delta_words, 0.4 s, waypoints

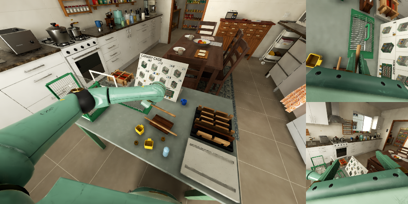R 257 -65 289, -44 7 90, 84 -32 44, 110. L -48 467 445, -31 81 49, 53 -29 80, 11. Base. Head 10 47. Camera 615, 0 73 69, 100 0 0

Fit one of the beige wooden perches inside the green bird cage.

R right 0 tipaway 0 L left 100 up 111 away 26 tipaway 5 ccw 2 tipright 3 close 11 B500500500
